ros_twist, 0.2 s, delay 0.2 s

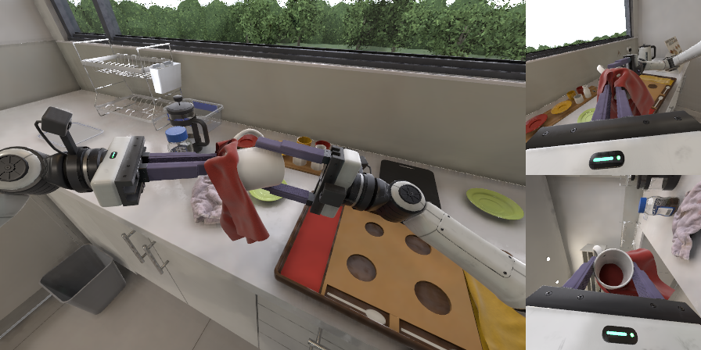R 478 -16 236, 31 94 13, -3 15 -99, 79. L 463 65 250, 24 -96 -15, -97 -24 -1, 13. Base. Head -3 39. Camera 156 -5 469, 78 -4 -63, -5 -100 0

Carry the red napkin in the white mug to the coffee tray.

right_twist: {linear: {x: 0.000, y: 0.000, z: 0.000}, angular: {x: 0.00, y: 0.00, z: 0.00}}
right_gripper: {position: 0.069}
left_twist: {linear: {x: 0.000, y: 0.000, z: 0.002}, angular: {x: 0.00, y: 0.00, z: 0.00}}
left_gripper: {position: 0.007}
cmd_vel: {linear: {x: 0.000, y: 0.000}, angular: {z: 0.00}}
head: {pan: 0.00, tilt: 0.00}
